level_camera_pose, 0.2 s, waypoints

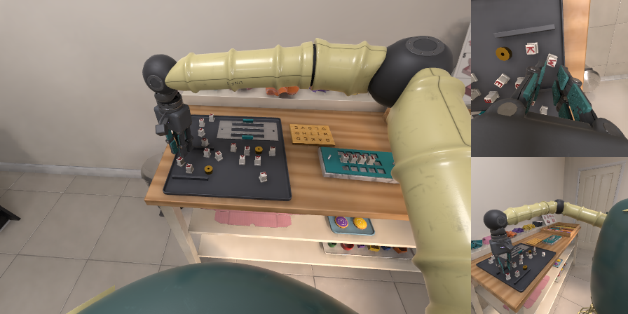R -168 451 466, 0 100 0, -89 0 46, 24. Camera 1354, 0 73 68, 100 0 0
R458613366500600500411500546024

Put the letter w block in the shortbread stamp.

hold
